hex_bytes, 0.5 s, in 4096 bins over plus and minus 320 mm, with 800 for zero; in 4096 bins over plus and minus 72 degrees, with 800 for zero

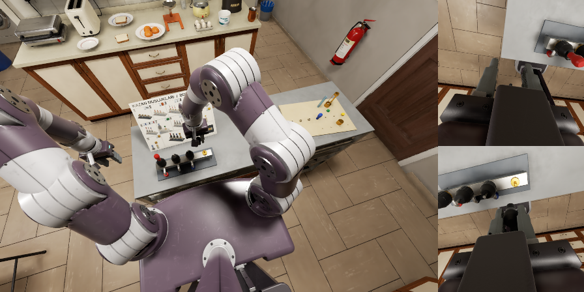R -92 646 367, 1 100 0, 96 -1 27, 24. L -452 645 263, 1 100 0, 96 -1 27, 44. Base. Camera 1714, 0 89 46, 100 0 0

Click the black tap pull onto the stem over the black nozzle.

81060F86A7EE7FA801CF87FC8007FD80680280188A800800800
